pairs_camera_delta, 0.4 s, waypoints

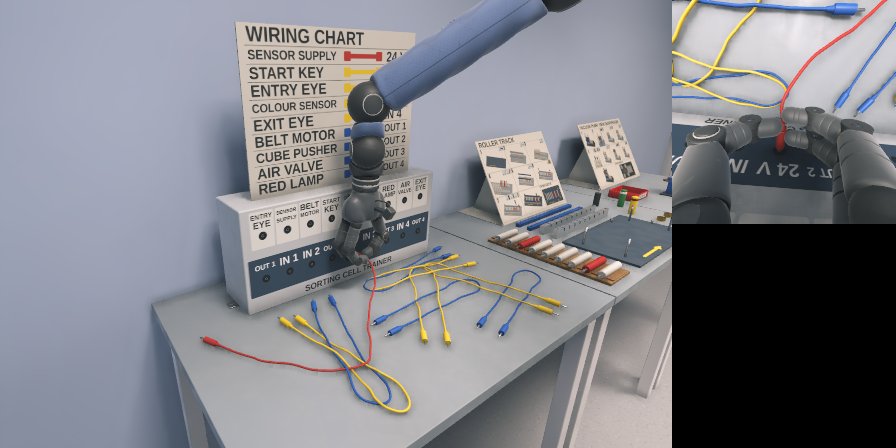R 61 84 954, -2 92 40, -78 23 -58, 0, tips 0 -14 158, 15 6 160, -15 12 160. Base. Camera 493, -1 -93 -36

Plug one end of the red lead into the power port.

position x=-2 y=-2 z=+2 rotation rx=+0.1 ry=+0.0 rz=+0.0 grip=+1 thumb thumb_x=+0 thumb_y=+3 thumb_z=-2 index index_x=+0 index_y=-2 index_z=-1 middle middle_x=+0 middle_y=-3 middle_z=-1 | base forward=+0 left=+0 turn_left=+0.0
